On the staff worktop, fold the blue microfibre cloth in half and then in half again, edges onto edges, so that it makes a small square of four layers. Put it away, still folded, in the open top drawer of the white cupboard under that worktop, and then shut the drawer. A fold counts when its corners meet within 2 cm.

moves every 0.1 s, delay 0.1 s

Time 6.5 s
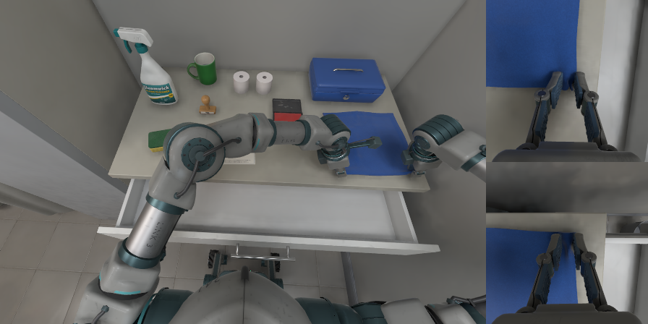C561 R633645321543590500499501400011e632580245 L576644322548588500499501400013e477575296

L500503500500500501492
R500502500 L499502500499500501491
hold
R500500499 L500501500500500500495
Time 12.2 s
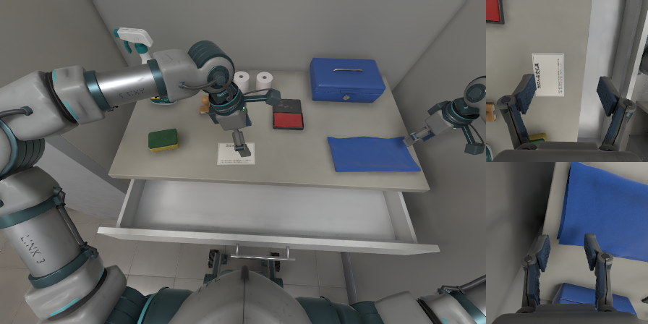C562 R635633341503599514402506481048e629578253 L494609325528596500497501400089e411552282

R499506498507522507500 L438500480500500507507e455513485
R499503498505514504500 L438500480500500507500e455519486
R499499498502505501503 L443500481499500506500e459522487
L465501488499500504500e478515494
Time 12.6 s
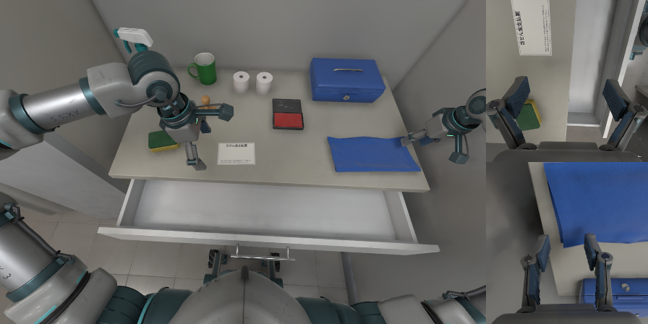C561 R635635341501598521400500504048e631580249 L469609317520598500497501400096e390560274

L487500496
hold
hold
hold
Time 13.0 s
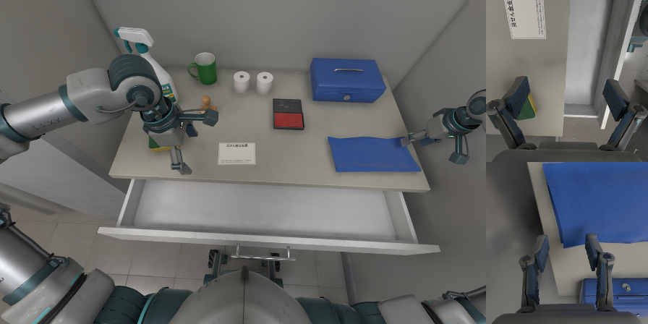C562 R635636341501598521400500503051e632580249 L466609316518598500497500400096e389561273

hold
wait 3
L499500499
hold
hold
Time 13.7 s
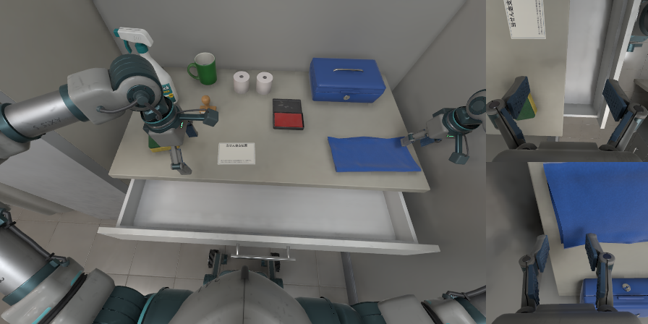C562 R635635341501598521400500503051e631580249 L466609316517598499497500400096e388561274

hold
R497510498
R496522497
R497524497
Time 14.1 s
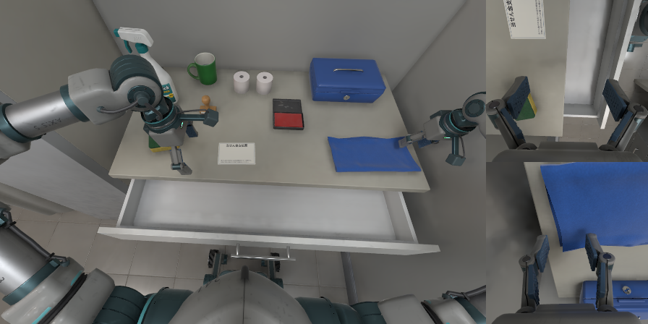C561 R634641340501598521400500503051e632582249 L466609316518598500497500400096e388561274

R498518498500499500487
R497510499
R495503499500500500476
R496504499
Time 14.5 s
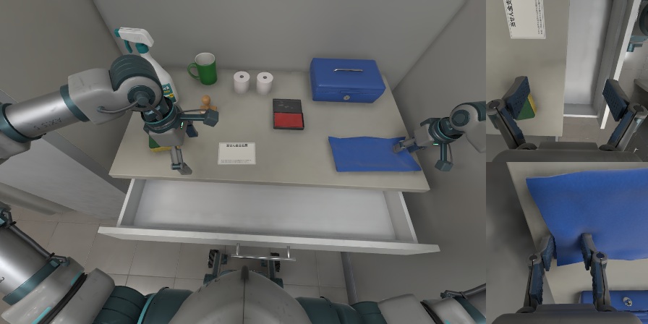C561 R633645341500598521400499502027e633583250 L466609316518598500497500400096e389561274

R497505499500500499490
R497505499500500499490
R497505499499500499491 L500498500
R496505499499500499492
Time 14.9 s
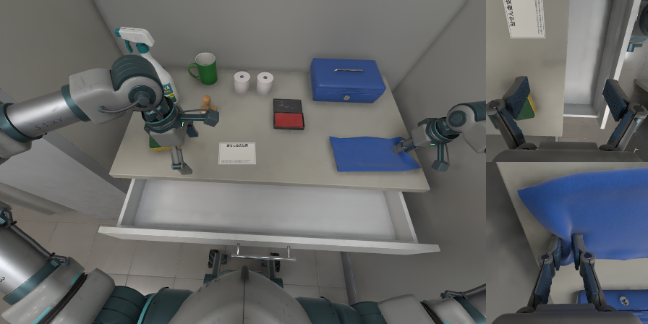C561 R631645341500598521400500502010e633583250 L466609316518598500497500400096e389561274

R496504499500501500495
R497504499
hold
R499502499
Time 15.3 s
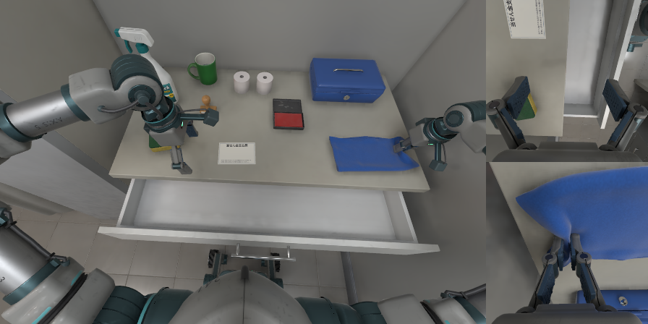C561 R630645341500598521400500503007e633583250 L466609316518598500497500400096e389561274

R498498499
R492481499
R484463499
R474454499
R465457499
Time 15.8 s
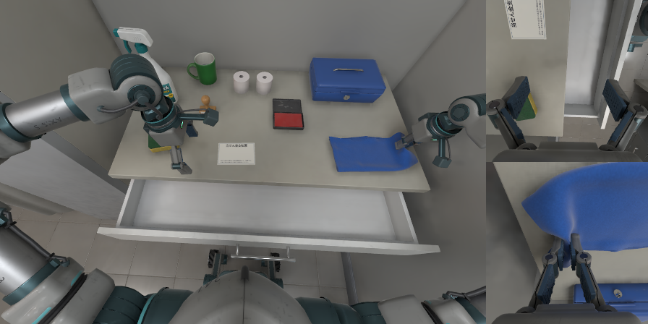C562 R625635340500598521400500503007e630577249 L466609316517598499497500400096e388561274

R458466499
R457476500
R472486500
R490495499
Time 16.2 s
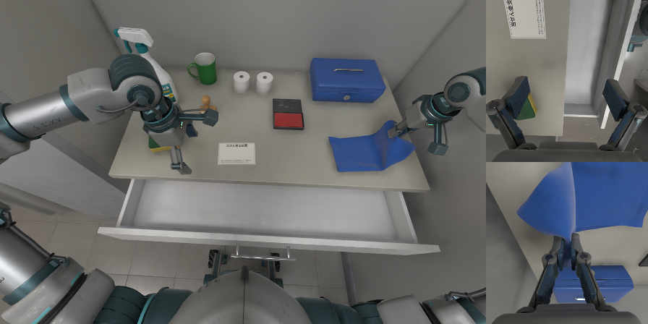C562 R608622341501598521400500503007e625569251 L466609316518598499497500400096e389561274

hold
hold
hold
hold
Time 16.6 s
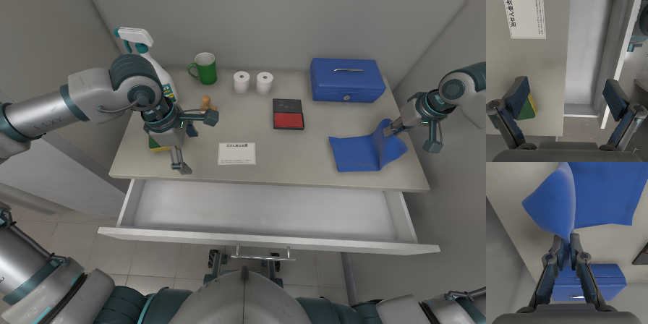C562 R608622341500598521400500503007e625569251 L466609316518598500497500400096e389561274

hold
R499498500
hold
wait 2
R482502498
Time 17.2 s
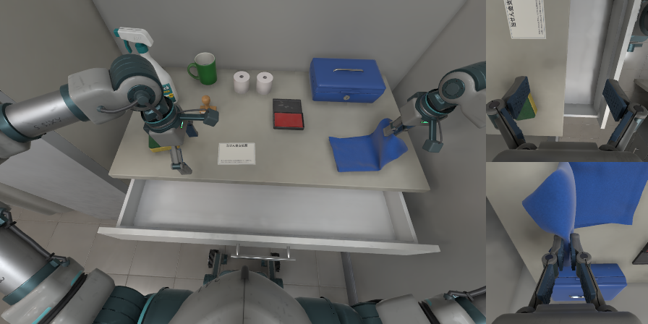C562 R608622341500598521400500503007e625569251 L466609316518598500497500400096e389561274

R464508498
R458515499
R460520500
R466523500
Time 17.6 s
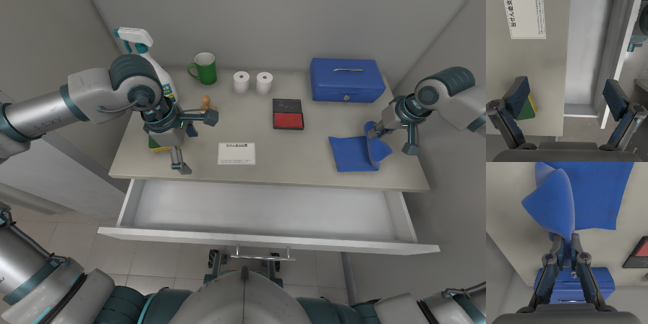C562 R594627341501598521400500503007e621567255 L466609316518598500497500400096e389561274

R474523499
R483518499
R490511499
R495505499500499500500
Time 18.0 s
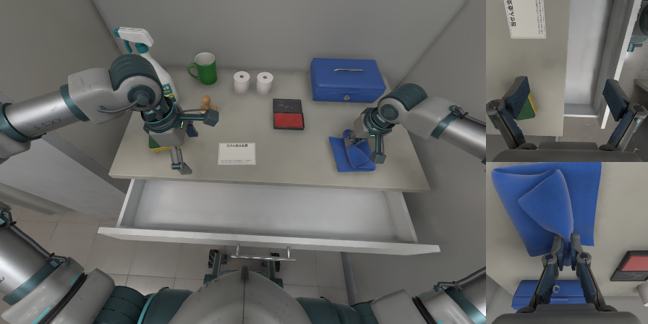C562 R584637341501598521400500503007e619566259 L466609316518598499497500400096e389561274

hold
hold
hold
R501504497
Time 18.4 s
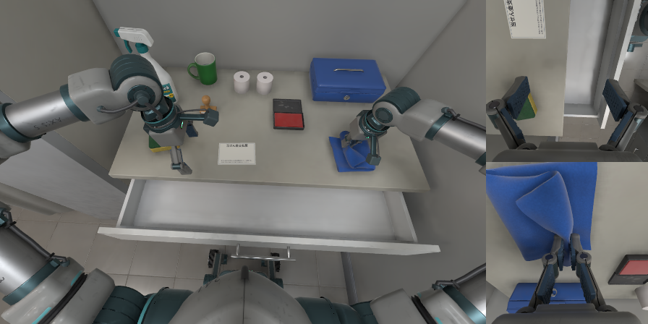C562 R583638341501598520400500503007e619567260 L466609316518598500497500400096e389561274

R502509496500500500517
R499506497
R494499498500500500517
R487497495
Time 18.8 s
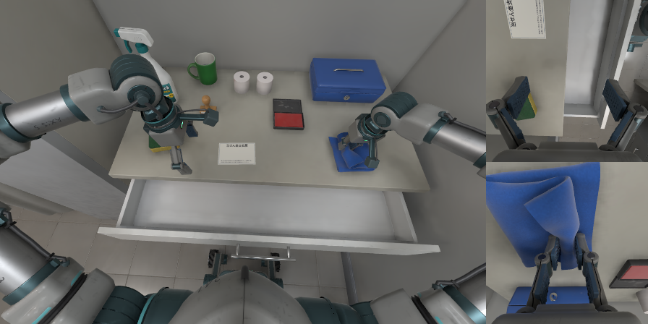C562 R583641340501598520400500503028e619567260 L466609316518598500497500400096e389561274

R481496492501500500506
R477493491
R479488491499500501509
R498478494496500502500
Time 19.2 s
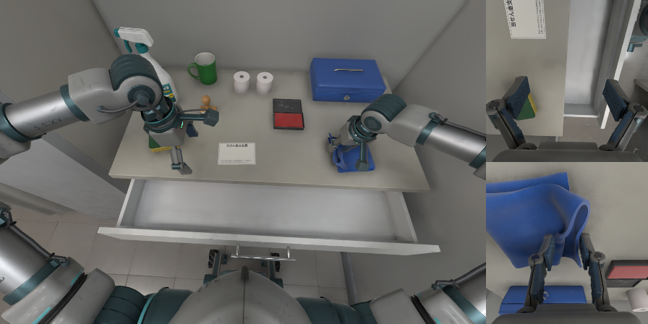C562 R574638337500598520400500503042e616564260 L466609316518598499497500400096e389561274

R520471497493500504511e508507496
R538480498491499506500
R548496499490499506511
R552507499490500506500
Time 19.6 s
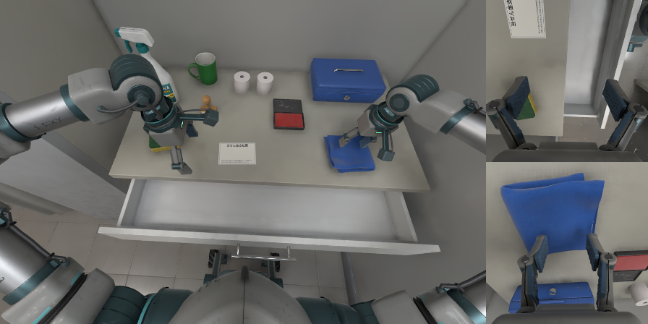C561 R588630337493599509400493502061e622569257 L466609316518598500497500400096e389561274

R548511499491500505500
R529507498
R510501498498500500500
hold
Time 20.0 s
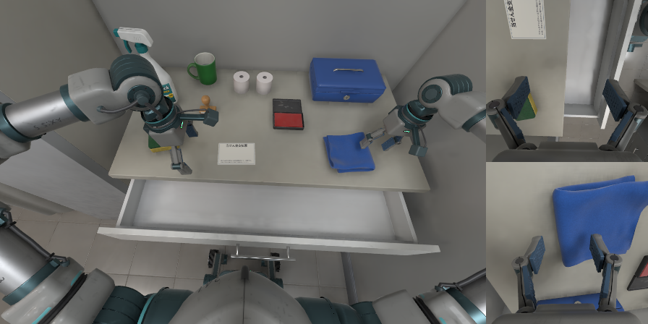C562 R601634336487599500401487503063e624574257 L466609316517598500497500400096e388561274

hold
hold
hold
R501511493
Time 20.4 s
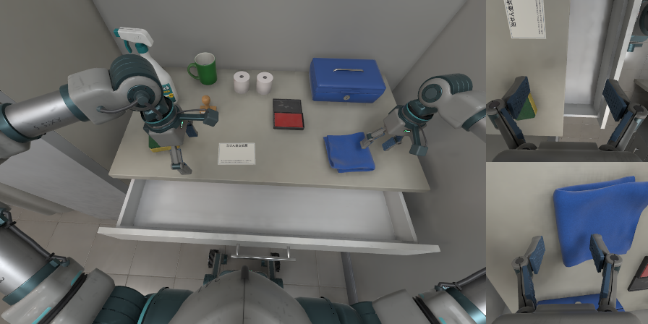C562 R602634337488599500401488503063e624573258 L466609316518598500497500400096e389561274

R503523488
R504523491
R503516497
R503507499
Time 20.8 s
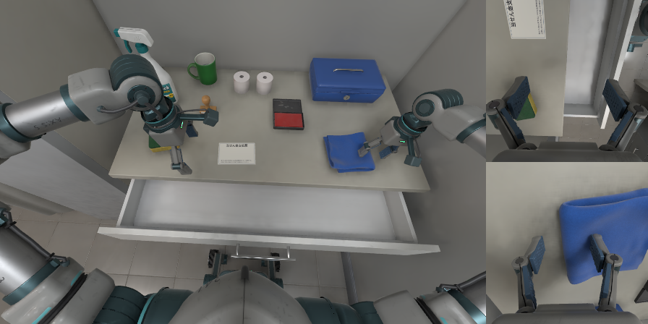C562 R603643334488599500401488503063e627577256 L466609316518598500497500400096e389561274

R504501499
R507498498
R508498498
hold
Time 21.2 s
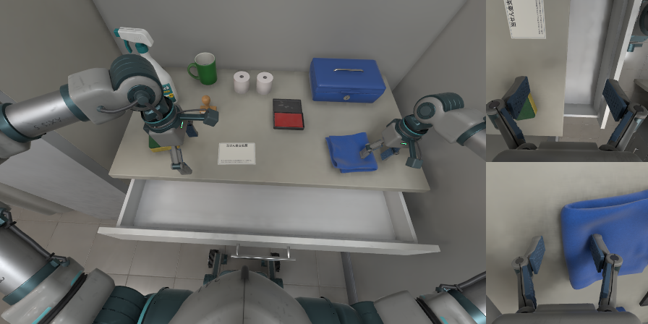C562 R606644334488599500401488503063e628578255 L466609316518598500497500400096e389561274

hold
R499499499
hold
R499497499
R499491499
R498486500500499500500
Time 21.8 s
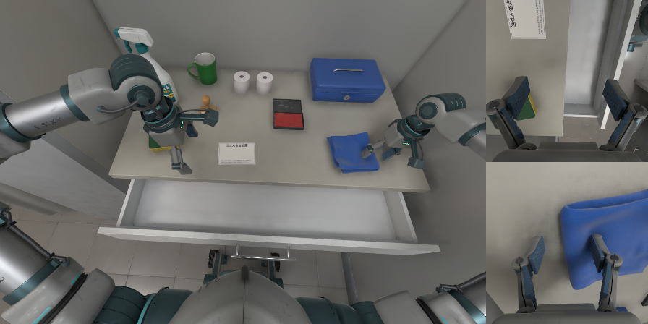C562 R607643334488599500401488503063e628578255 L466609316518598499497500400096e389561274

R495491505500496500500
R492499509500494500500
R493510507500495500500
R496517502501498500486 L499499499
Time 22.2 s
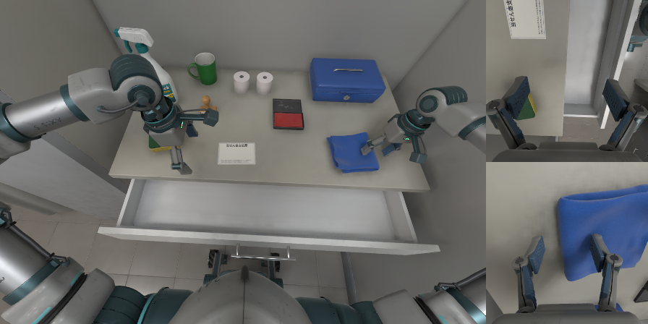C562 R605642336488599499401488497063e626577259 L466609316518598500497500400096e389561274

R496510498
R494500498500500501472
R493500498500500501500
R494502499500500502490
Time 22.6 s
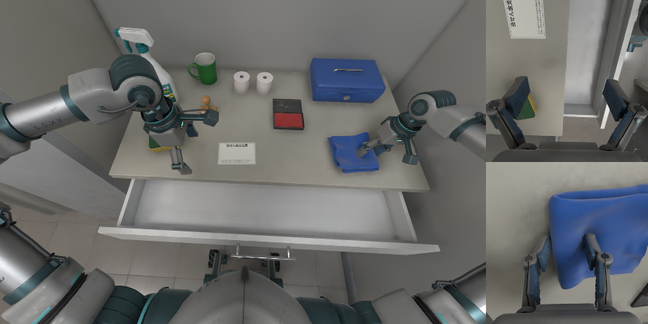C561 R603644337486599500401486496035e627578259 L466609316518598500497500400096e389561274

R493501499499500504490
R494500498499501505490
R493501498500501506490
R494501498500500506490
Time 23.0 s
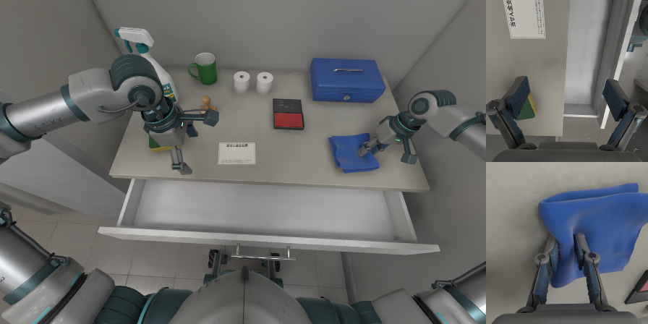C561 R600644337479598499402479496017e627579259 L466609316518598499497500400096e389561274

R495500498499500504500
hold
R498501499500500501500
R499501499500500501493
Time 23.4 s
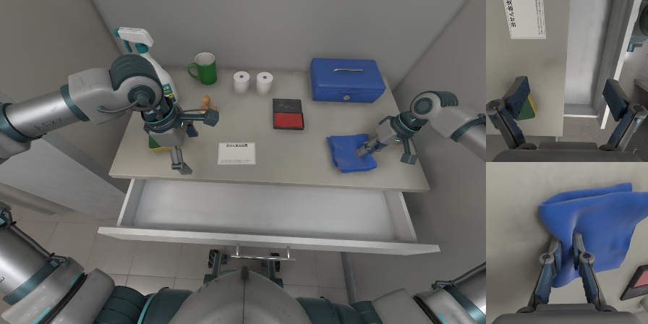C561 R598644337475597499403475497013e627580259 L466609316518598500497500400096e389561274

R499500498500500500493
R499500499500500500494
R499500499500500500494
R498495498500500499494
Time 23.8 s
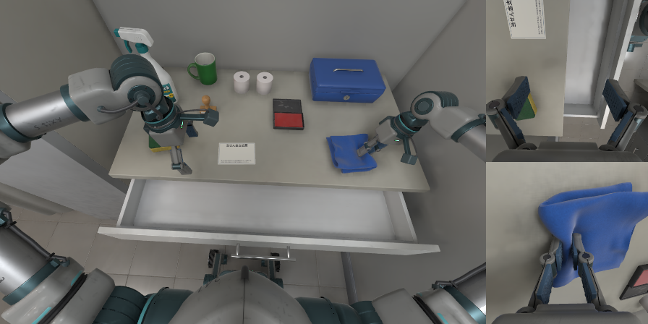C561 R598644337474597499403474497011e627580259 L466609316518598500497500400096e389561274

R494479498500500497500
R488463498500500495500
R483453498500500493500
R480452497500500492500
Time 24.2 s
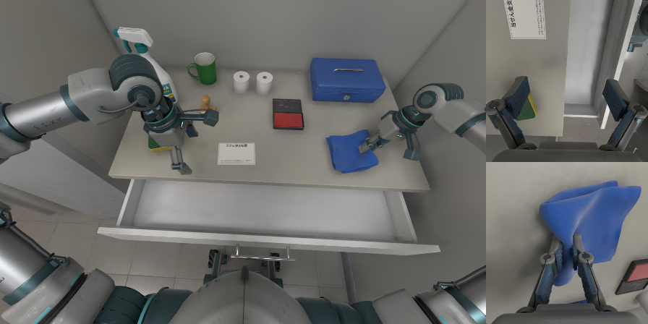C562 R595633336480598500402480497011e623573258 L466609316517598499497500400096e388561273

R478455498500500492500
R479461498500500492500
R486476498
hold
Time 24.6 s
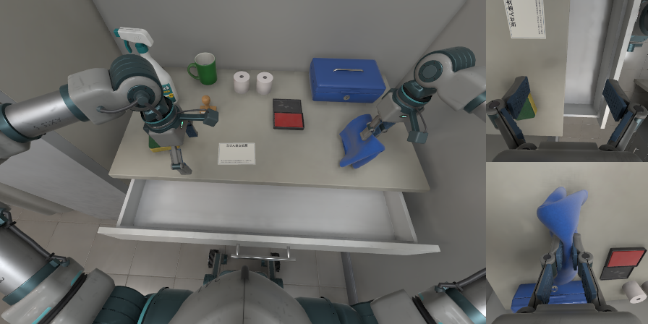C562 R587616336491600500400491496011e616563259 L466609316518598499497500400096e389561274

hold
hold
R500498499
hold
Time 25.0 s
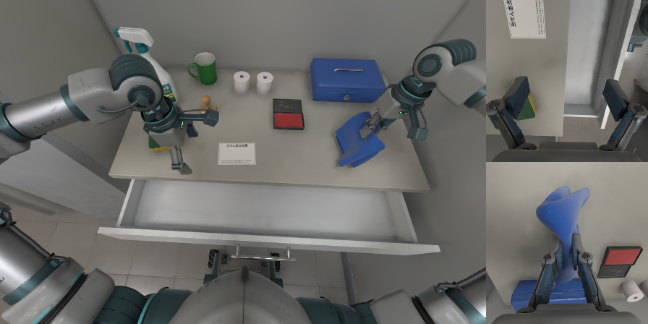C562 R587615336491600500400491496011e616563259 L466609316518598499497500400096e389561274

R499498499
R499498499500500499500
hold
hold
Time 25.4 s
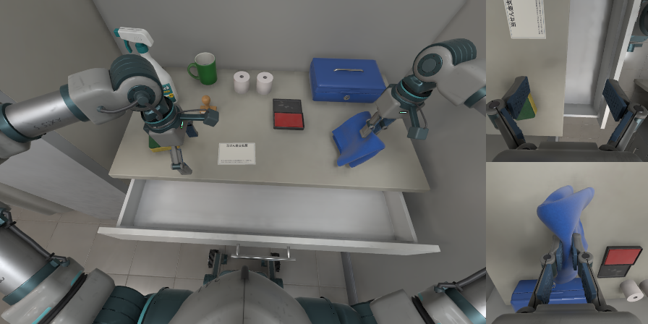C562 R587615336491600499400491496011e616563259 L466609316518598500497500400096e389561274

hold
hold
hold
hold
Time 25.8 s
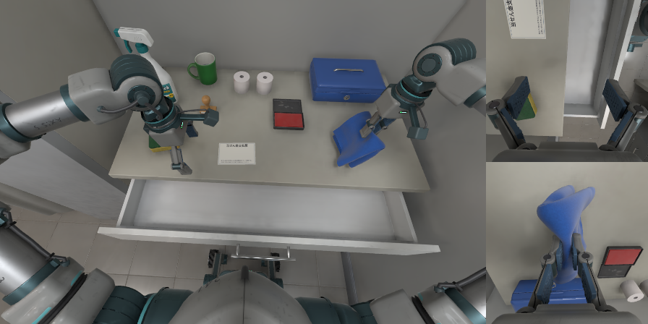C562 R587615336491600500400491497011e616563259 L466609316518598500497500400096e389561274

hold
hold
hold
hold
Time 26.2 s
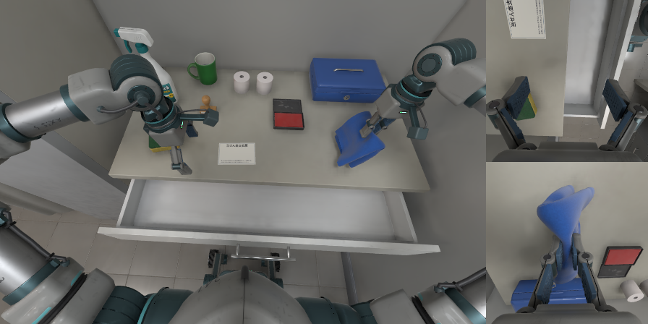C562 R587615336491600500400491497011e616563259 L466609316518598500497500400096e389561274

hold
hold
hold
hold
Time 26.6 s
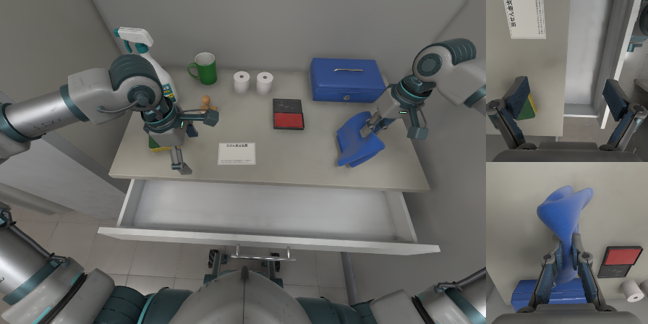C562 R587615336491600499400491497011e616563259 L466609316518598500497500400096e389561274

hold
hold
hold
hold
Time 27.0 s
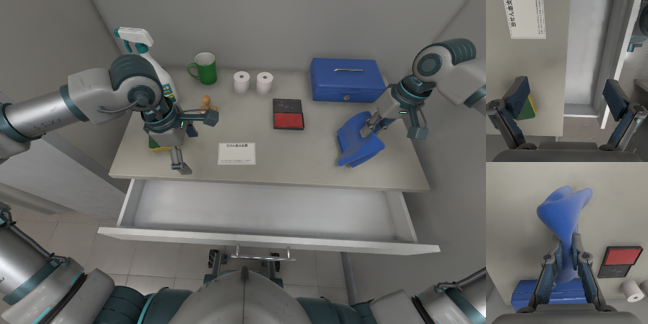C562 R587615336491600499400491497011e616563259 L466609316518598500497500400096e389561274

hold
hold
hold
hold
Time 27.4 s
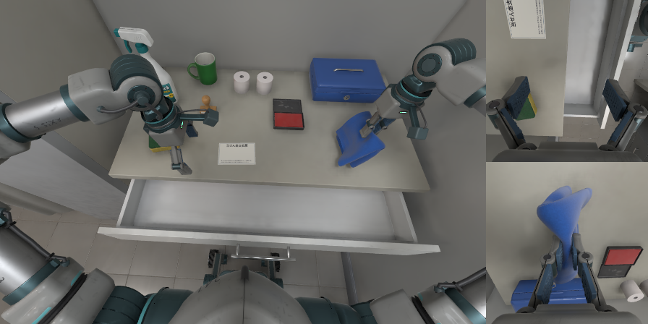C562 R587615336491600499400491497011e616563259 L466609316518598500497500400096e389561274

hold
hold
B499500500
B490500500
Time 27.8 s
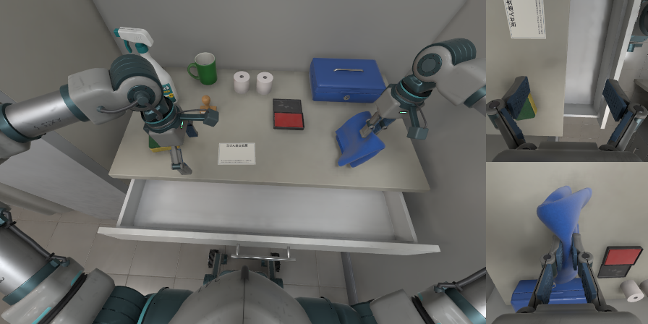C562 R587615336491600499400491497011e616563259 L466609316518598499497500400096e389561273

B476500500
B462500500
B452500500
B446500500
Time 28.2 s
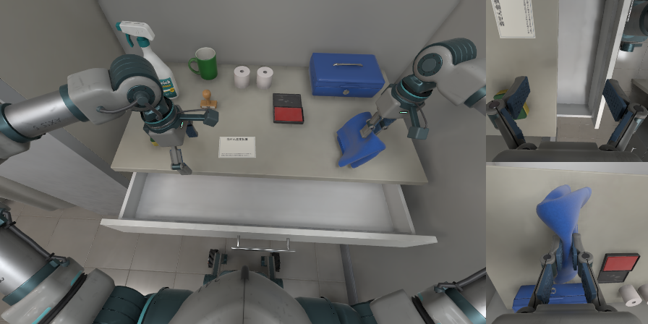C562 R586615335491600499400491497011e616563255 L466609315518598499497500400096e388561269

R499499499 B447500500
B453500500
B465500500
B480500500
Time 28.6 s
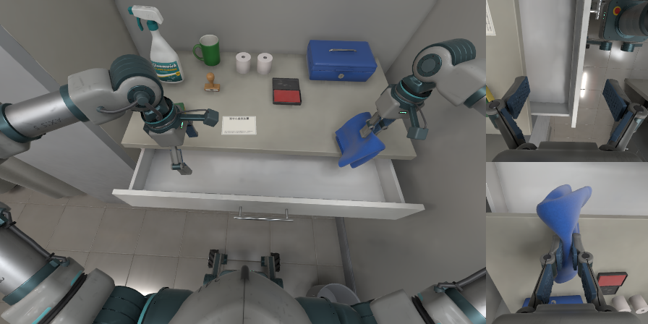C561 R587615336491600500400491496011e616563259 L466609316518598500497500400096e389561274

hold
hold
hold
hold
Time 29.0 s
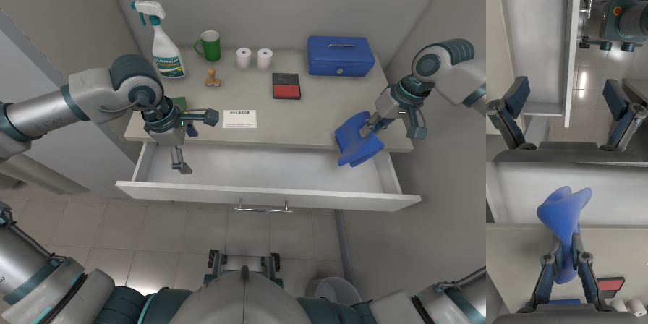C562 R587616336491600499400491497011e616563259 L466610316518598499497500400096e389561273

hold
hold
hold
hold
